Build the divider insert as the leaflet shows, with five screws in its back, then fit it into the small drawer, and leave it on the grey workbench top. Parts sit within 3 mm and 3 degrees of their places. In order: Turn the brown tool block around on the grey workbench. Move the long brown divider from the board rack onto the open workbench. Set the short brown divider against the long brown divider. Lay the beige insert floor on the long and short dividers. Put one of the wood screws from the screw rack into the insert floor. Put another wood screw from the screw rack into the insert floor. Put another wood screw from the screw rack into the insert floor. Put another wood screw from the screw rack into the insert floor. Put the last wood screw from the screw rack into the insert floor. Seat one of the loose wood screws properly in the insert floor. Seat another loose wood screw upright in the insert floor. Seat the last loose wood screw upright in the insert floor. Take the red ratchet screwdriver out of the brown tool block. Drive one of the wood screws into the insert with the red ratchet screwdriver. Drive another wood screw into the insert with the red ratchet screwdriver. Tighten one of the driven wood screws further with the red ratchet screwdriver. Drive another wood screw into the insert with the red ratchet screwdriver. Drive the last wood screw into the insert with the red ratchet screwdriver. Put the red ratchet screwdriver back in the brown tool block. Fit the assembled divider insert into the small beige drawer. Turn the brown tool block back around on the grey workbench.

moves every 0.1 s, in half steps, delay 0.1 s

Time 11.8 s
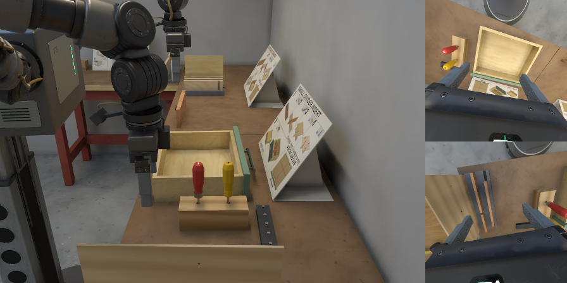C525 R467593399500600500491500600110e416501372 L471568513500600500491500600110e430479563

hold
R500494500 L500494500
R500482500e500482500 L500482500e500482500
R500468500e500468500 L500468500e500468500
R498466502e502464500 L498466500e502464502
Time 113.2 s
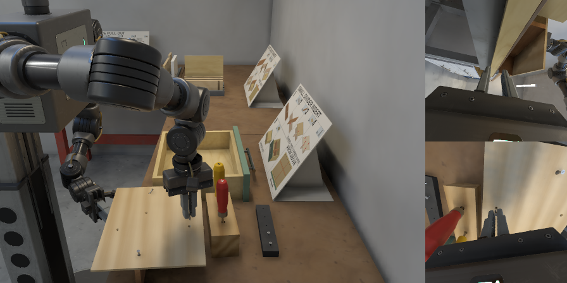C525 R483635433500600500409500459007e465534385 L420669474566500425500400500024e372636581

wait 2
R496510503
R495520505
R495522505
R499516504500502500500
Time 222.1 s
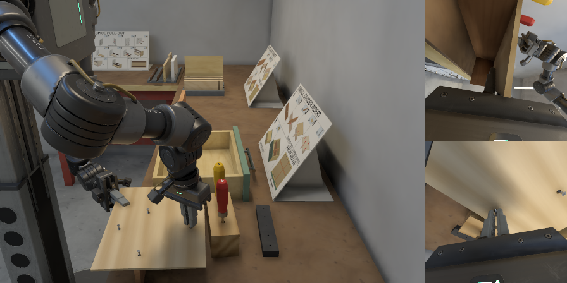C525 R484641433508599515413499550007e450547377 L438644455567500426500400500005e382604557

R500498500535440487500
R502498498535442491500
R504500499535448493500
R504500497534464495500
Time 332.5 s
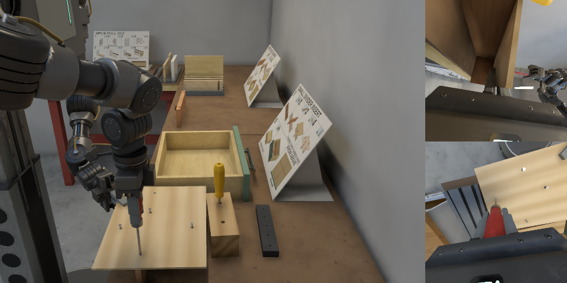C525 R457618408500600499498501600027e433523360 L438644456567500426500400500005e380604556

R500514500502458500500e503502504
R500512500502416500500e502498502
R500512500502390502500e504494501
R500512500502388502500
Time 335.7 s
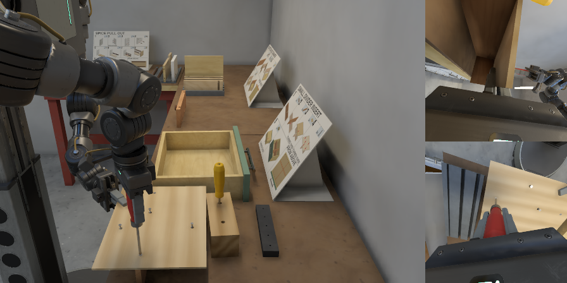C525 R457618409500600499452501588027e434522360 L439644456567500426500400500005e380604556

hold
hold
R500480500502458502500
R500448502502412502500
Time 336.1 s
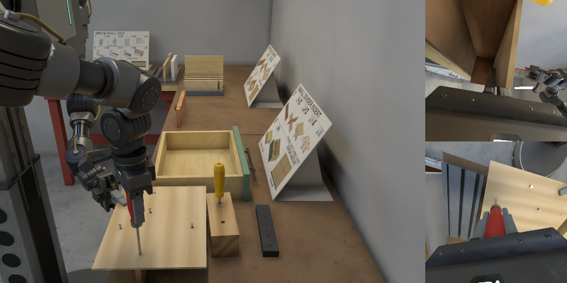C525 R457618409500600499451501587027e434522360 L439644456567500426500400500005e380604556

R499448506502380502500e502466498
R497474508500378500500e509478505 L502500500500500500517
R498496514498380500500e516494510
R501498520500380500500e520494515
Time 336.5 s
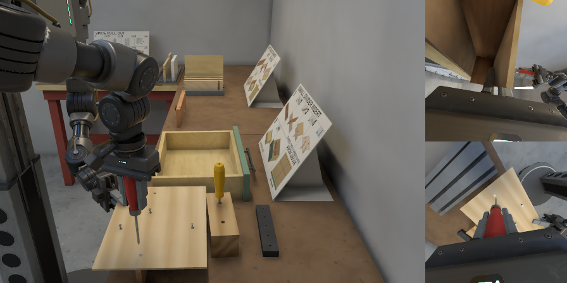C525 R457610410500600500404500527027e434517359 L439644455567500426500400500016e380604556

R500498526500378500500
R498496531500378500500
R497498535500378500500
R495498539500378500500 L498500502
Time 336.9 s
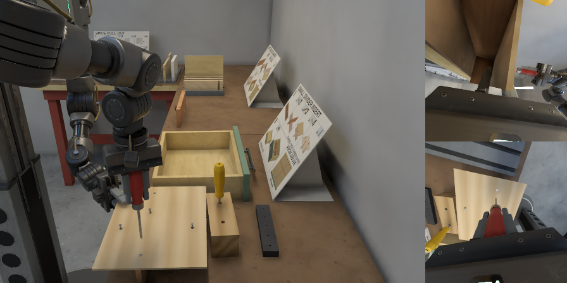C525 R457610415499600500415499447027e438516363 L439644455567500426500400500022e380604556

R498500545500380500500e537500531
R498500547500380500500e539498537
R499500549500378500500e540500541
R497502549500378500500e538502539
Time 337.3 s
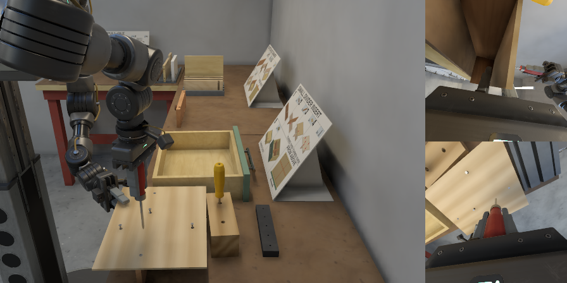C525 R456610423500600499482499402027e445516369 L439644455567500426500400500022e380604556

R496502547500378500500e536504539
R498500545500380500500e534502544
R500500544500380500500e539482547
R502500544500378502500e537480551
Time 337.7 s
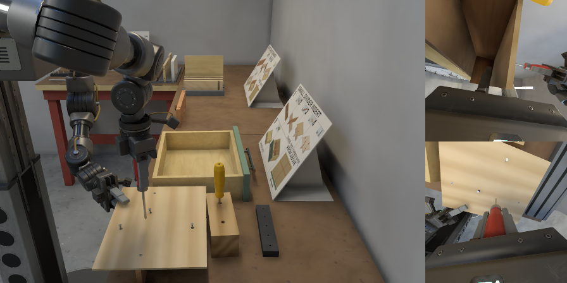C525 R456610434500600499569499428027e455516380 L439644455567500426500400500022e380604556

R502498544500380502500e533486546
R500496544500378500500e528494545
R499498538502380500500e522496539
R501496534502380500500
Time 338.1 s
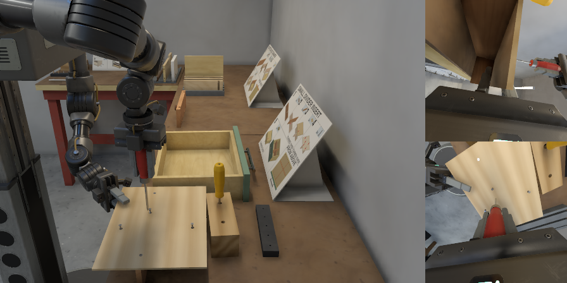C525 R456610441501600499600499492027e459514387 L439644455567500426500400500022e380604556

R500498530500380500500
R500500526500380500500
R499498520500378500500e511494521
R500498514500388500500
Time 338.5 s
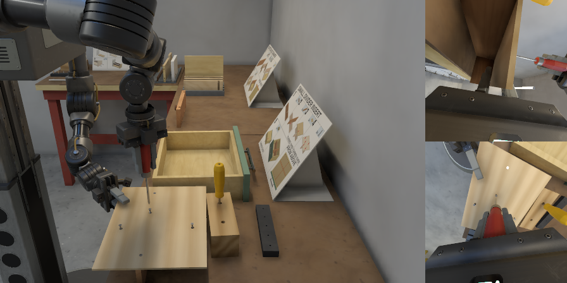C525 R456610447501600500573499568027e463514393 L439644455567500426500400500022e380604556

R499498508500426500500
R498498502500468502500
hold
R500500500500500500500
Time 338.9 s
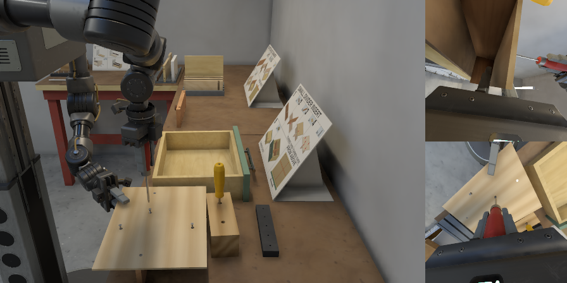C525 R456609449500600500537500593027e464513395 L439644455567500426500400500022e380605557

hold
hold
R502512500500474500500
R504524497500454498500
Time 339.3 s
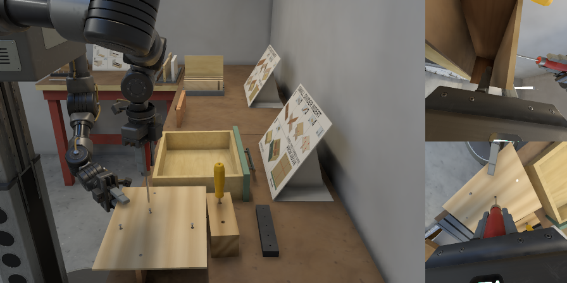C525 R456610449500600500537500593027e464513395 L439644455567500426500400500022e380605557

R503528495500460498500
R501520496500492500500
R502512498500546500500
R500508500500596500500e500506502
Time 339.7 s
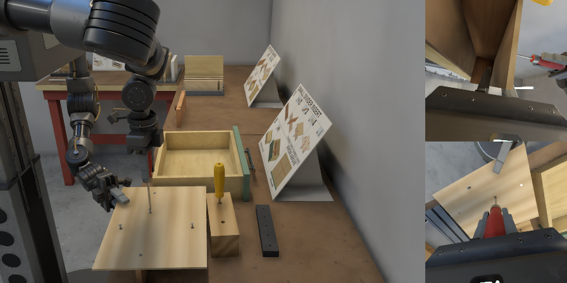C525 R457614448501600500520499598027e463517394 L439644455567500426500400500022e380605557

R500508500500624500500
R502508500500632498500
R502508498500630498500
R500508500502632498500
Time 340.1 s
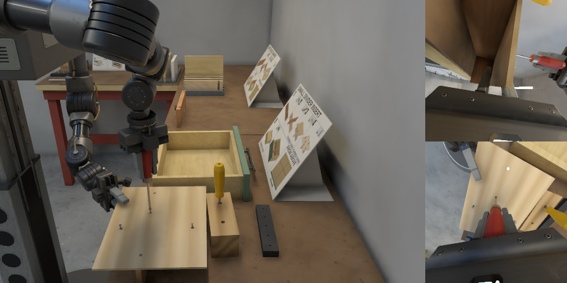C525 R456614448500600499585500552027e463518395 L439644456567500426500400500022e380604556

R500504500502632498500e497508496
R500504500500632498500
R500506500500632498500
R500506502500630498500
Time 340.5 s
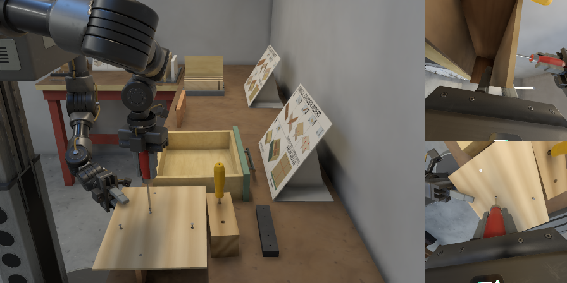C525 R456615448500600499594500465027e463519394 L439644455567500426500400500022e380604556

R500506502500630498500e500508502
R502506502500630498500
R502506502500630498500
R502506502500630498500e503494508
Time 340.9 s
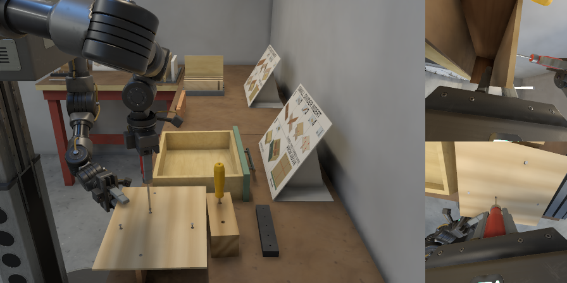C525 R456615448499600499531499405027e463521394 L439644455567500426500400500022e380604556

R502506502500630498500e506486511
R502506502500630498500
R502506502500630498500
R504506499500630498500e497508496
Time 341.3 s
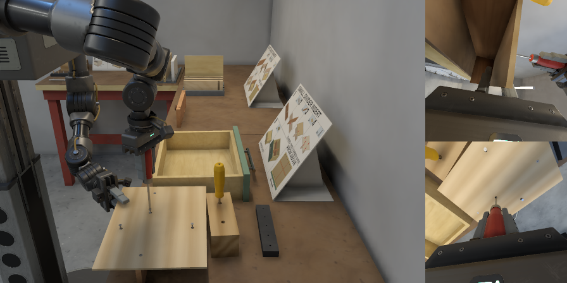C525 R456615448499600499446499416027e463519395 L439644456567500426500400500022e380604556

R504506499502632498500
R502506500500632498500
R502506500500630498500
R502506500500630498500e498510498
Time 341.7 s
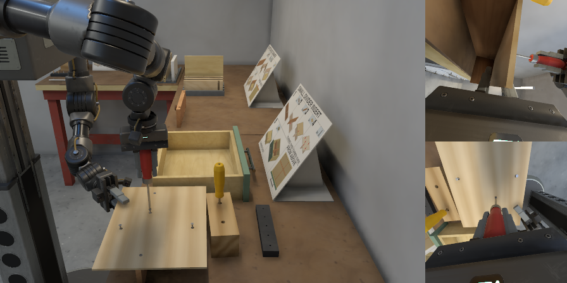C525 R456615448499600500401499489027e463521394 L439644455567500426500400500022e380604556

R502506500500632498500
R502506500500632498500
R502506500500630500500e503494504
R502506500502622500500e505482503
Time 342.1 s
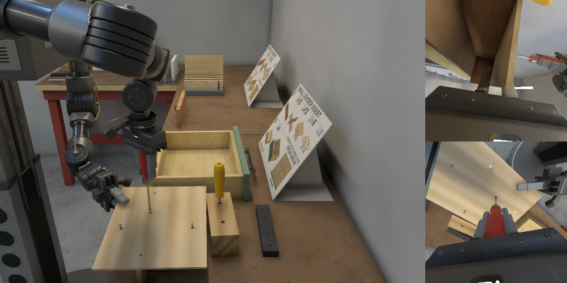C525 R456615448500600500439500579027e462522394 L439644456567500426500400500022e380604556

R502508500502580500500
hold
hold
hold
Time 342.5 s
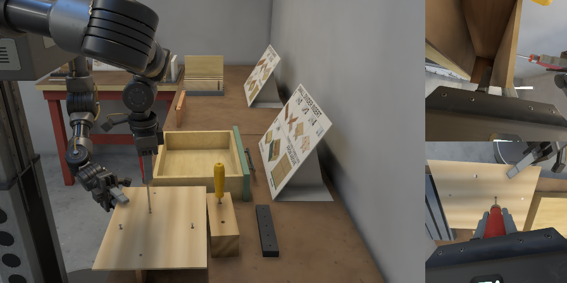C525 R456615448500600500470500595027e463520394 L439644456567500426500400500022e380604556

R500506502502450500500
R500506502502400500500
R500506502500372500500e503498506
R500506502500370500500
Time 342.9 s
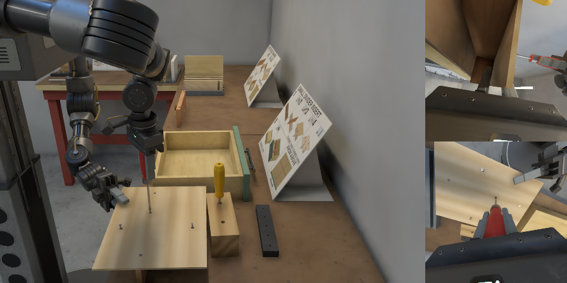C525 R456615448500600500434500575027e463520394 L439644455567500426500400500022e380604556

R500506502500368500500e505492505
R500506500500368500500
R500506500500366500500
R498506500502366500500e501500506
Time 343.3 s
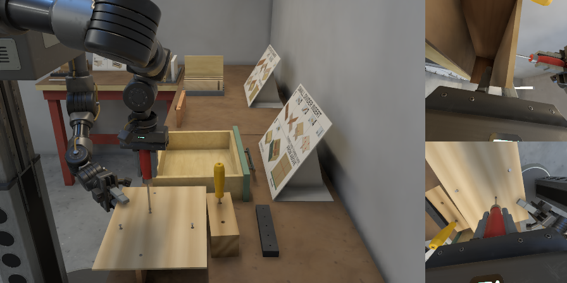C525 R456615449499600499400499496027e464518396 L439644456567500426500400500022e380604556

R498506498502366500500
R500506498500368500500e503496508
R500506498500366500500
R502506498500366500500e503494508
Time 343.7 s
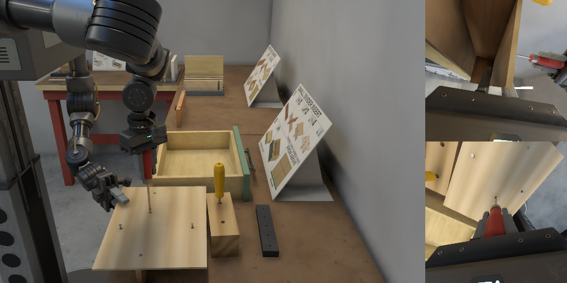C525 R456615448499600499451499413027e464516397 L439644456567500426500400500022e380604556

R501506496500368500500
R501506496500366500500
R504506497500368498500e503496504
R504506497500366498500
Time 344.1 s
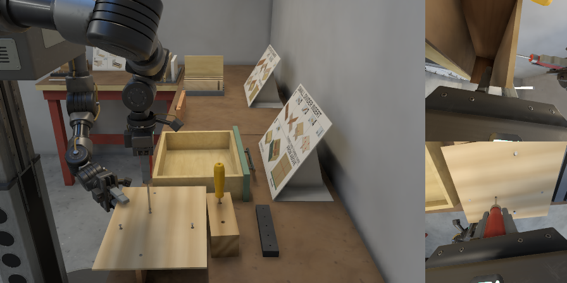C525 R456615448499600499526499403027e465515397 L439644456567500426500400500022e380604556

R504506497500368500500
R504506497500366500500e502494502
R506506497500368500500
R506506497500368498500
